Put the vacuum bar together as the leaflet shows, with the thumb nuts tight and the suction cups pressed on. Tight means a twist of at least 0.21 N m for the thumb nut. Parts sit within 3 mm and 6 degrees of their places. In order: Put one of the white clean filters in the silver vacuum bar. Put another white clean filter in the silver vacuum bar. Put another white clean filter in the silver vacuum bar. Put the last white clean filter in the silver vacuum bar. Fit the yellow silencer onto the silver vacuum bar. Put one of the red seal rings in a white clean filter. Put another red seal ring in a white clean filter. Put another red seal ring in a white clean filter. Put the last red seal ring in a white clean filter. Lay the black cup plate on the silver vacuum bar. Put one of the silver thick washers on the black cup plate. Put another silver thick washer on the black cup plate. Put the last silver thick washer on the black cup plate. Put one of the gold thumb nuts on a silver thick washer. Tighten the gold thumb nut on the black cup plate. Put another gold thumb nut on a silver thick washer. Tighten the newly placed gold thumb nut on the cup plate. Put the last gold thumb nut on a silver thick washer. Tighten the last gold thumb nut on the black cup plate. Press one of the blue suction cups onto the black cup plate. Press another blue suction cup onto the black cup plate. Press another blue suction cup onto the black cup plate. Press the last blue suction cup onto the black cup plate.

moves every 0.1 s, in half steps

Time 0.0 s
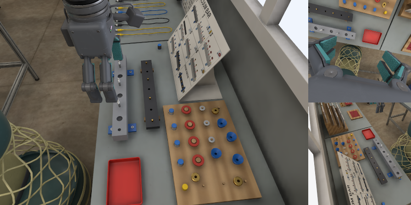C553 R471576326500600500501500400112e366478284

R500500500500500500460
R511512501500492500460
R530532503500478500460
R550554502500462500460
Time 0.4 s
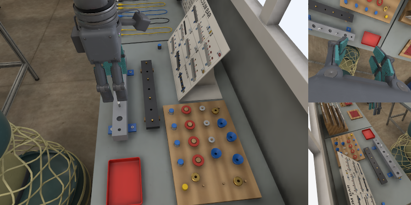C553 R475581326500600500512500401063e370480283

R565568503500452500461
R571572504500448500500
R570572507500446500500
R570572507502446499500
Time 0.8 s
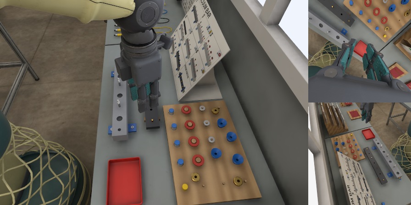C553 R491597327499600500550500414031e391490278

R572574508502446499500
R569578508500446497500
R563582507500446497500
R550588507500448497500
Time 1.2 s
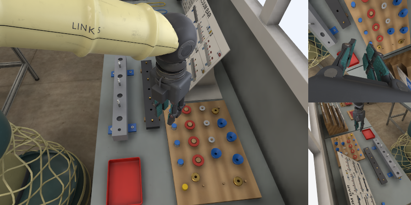C553 R505615328499600500581500441031e410504274

R538594504502448499500
R530596503502450499500
R525598503500456497500e555562486
R521600504500472497500
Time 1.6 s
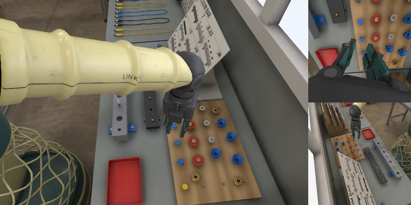C553 R512636329500600500596500472031e424518271

R516602501
R508590501500498500500
R503570500
R500542500
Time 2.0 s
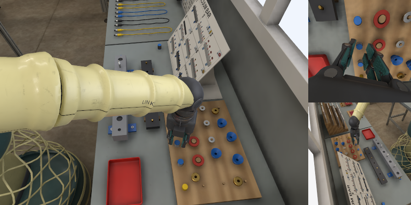C553 R514654329499600500597501474031e432528273

R497516500500500497500
hold
hold
R500502500
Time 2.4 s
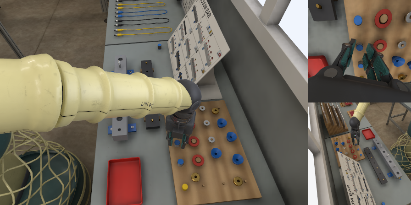C553 R514655329500600500597500474031e432529273

R501512502
R500522503498500501500
R500526503
R498522501
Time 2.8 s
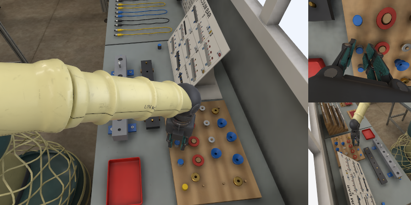C553 R514660329500600500597500474031e434531275

R497512500
hold
hold
R501498502500500500469
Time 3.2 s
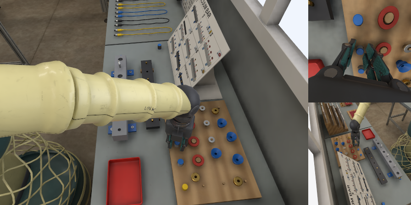C553 R514661329500600500597500474031e434532275

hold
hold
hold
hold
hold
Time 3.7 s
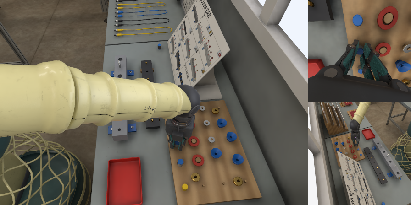C553 R514661329500600500597500474016e434532275

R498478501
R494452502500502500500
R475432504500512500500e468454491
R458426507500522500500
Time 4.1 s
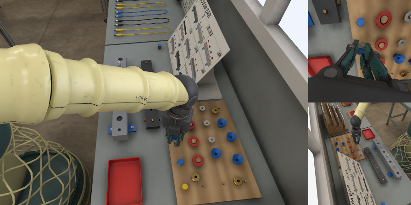C553 R510650330500600500595500468016e430526274

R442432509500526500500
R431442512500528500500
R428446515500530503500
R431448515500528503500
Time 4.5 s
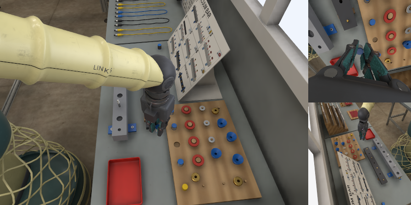C553 R495637333500600500586500449016e417510276

R443458511501522502500
R459472509501516502500
R481486505
R494498502498502501500
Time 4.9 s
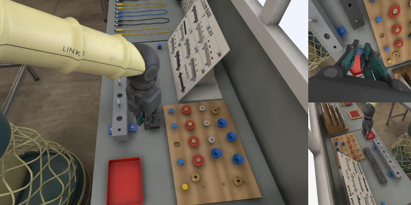C553 R488632334500600500580500441016e409503278

hold
hold
R500498500 B500500501
B500500507
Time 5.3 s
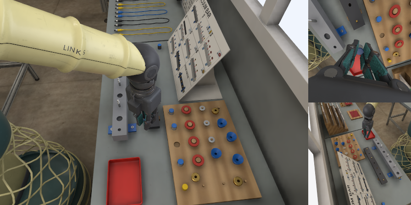C553 R488632335500600500581500441016e409503278

B499500519
R500500503 B498500534
R499500506 B497500546
R499500506 B496500556
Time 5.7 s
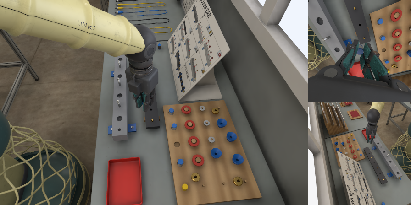C553 R486632356500600500587500450016e413503288

B496500564
B496500570
R500500503 B496500573
B495500573
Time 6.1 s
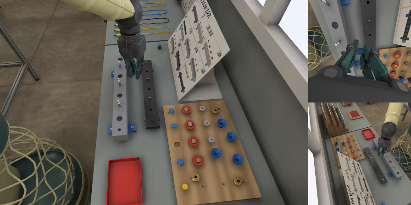C553 R475632394500600500595500470016e418503312

B495500569
B496500563
B497500555
R500500497 B498500544
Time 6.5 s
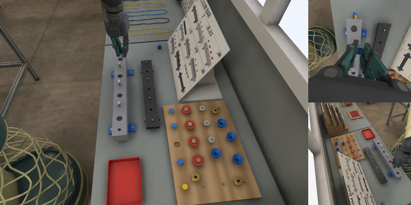C553 R459632423500600499599500488015e418503334

B498500531
R500498497 B499500518
R502498496
hold
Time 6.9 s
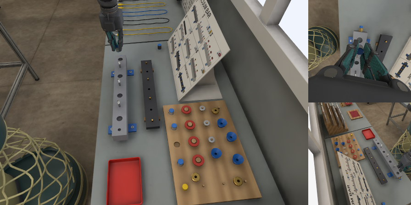C553 R455632430500600500600500493015e417503340

hold
hold
hold
R500500500
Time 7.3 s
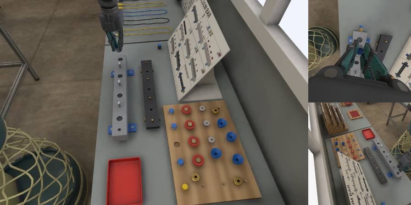C553 R455632430500600500600500493015e418503340

hold
hold
hold
R500522503500502500500
R500546507500504500500
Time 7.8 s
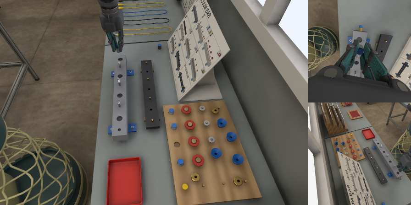C553 R455633430500600500600500492015e418503341

R500558507
R501556502
R502534499
hold
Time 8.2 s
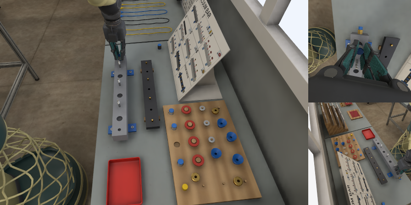C553 R455645430500600500600500491015e421508346

R498498501
hold
hold
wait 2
R500502500
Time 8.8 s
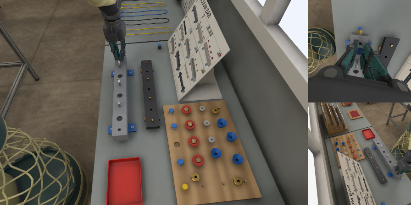C553 R455644430500600500600500491015e420508346

R500504500
R498508501
R498510501
R498512501
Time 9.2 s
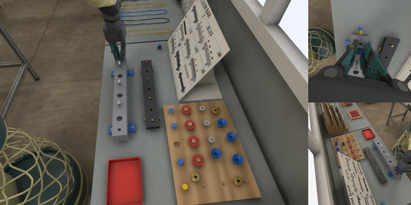C553 R455645431500600500600500491015e420508347

R498518501
R500500500
hold
hold
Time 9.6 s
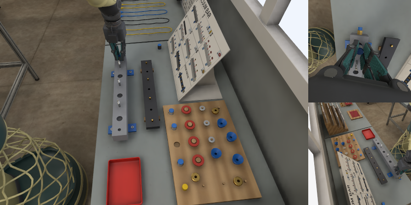C553 R455645431500600500600500491015e420508347

hold
hold
hold
R498498501
R497496500
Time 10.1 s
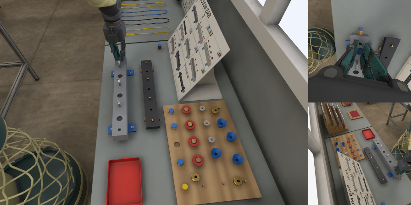C553 R455645431500600500600500491015e420508347

R499496498
R500496500
hold
hold
R500500500
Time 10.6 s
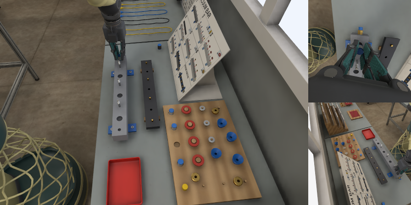C553 R455644431500600500600500491015e420508347

R500502500
R500504500
R500508500
R499510498
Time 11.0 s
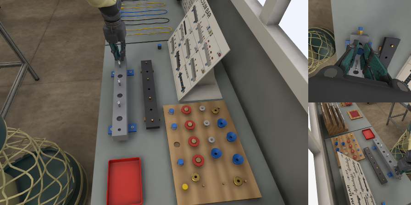C553 R455645431500600500600500491015e420508347

R499514498
R499518498
R500500500
hold
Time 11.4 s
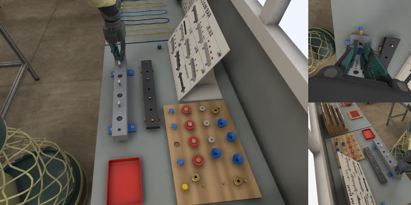C553 R455645431500600500600500491015e420508347

hold
hold
hold
hold
R500498500
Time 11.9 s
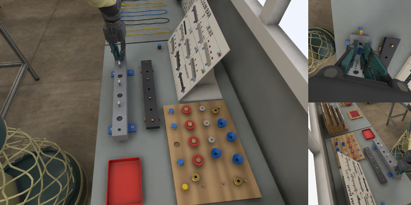C553 R455645430500600500600500491015e420508347

R500494500
hold
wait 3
R498500501
R498502501
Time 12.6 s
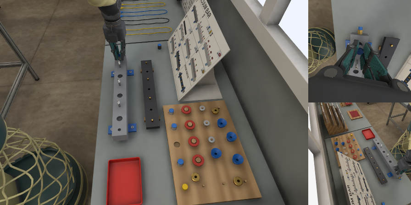C553 R455645430500600500600500491015e420508347

R498508501
R500510500
R500500500
hold
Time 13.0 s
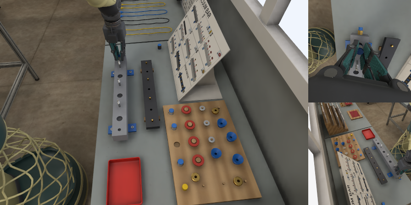C553 R455645431500600500600500491015e420508347

hold
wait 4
R500498500
R500496500
hold
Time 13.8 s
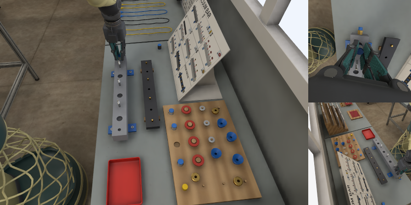C553 R455645431500600500600500491015e420508347

hold
R498498501
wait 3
R498500504
R493498508
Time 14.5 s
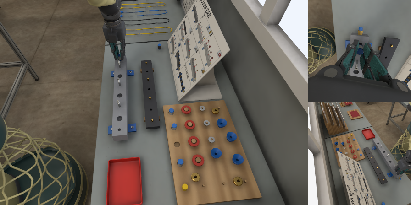C553 R455645431500600500600500491015e420508347

R495498506
hold
hold
hold
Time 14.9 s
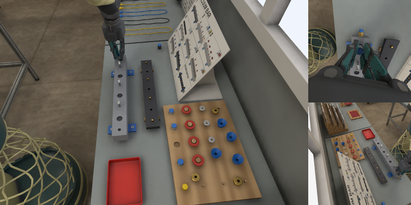C553 R454644432500600500600500491015e420508348

R499502498
R499504498
R500506500
R500510500
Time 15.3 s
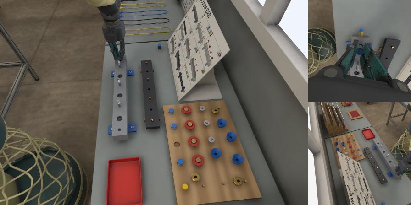C553 R454645432500600500600500491015e420508348

R500512500
R500512500
R500510500
R500510500
